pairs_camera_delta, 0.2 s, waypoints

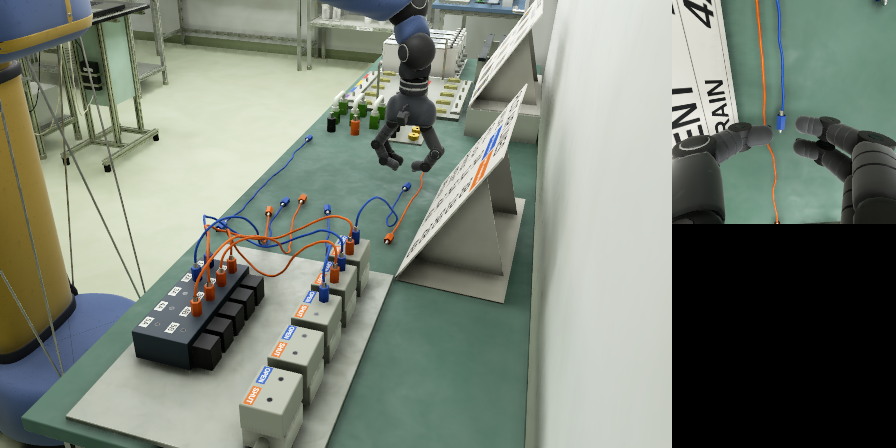R 159 -128 1381, -3 87 49, -91 -23 36, 24, tips 0 -24 159, 15 22 160, -15 22 160. Camera 622, 2 -87 -49

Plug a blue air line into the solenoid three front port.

position x=+1 y=+6 z=+1 rotation rx=-0.2 ry=+0.3 rz=-0.1 grip=+1 index index_x=+0 index_y=+0 index_z=+0 middle middle_x=+0 middle_y=+0 middle_z=+0
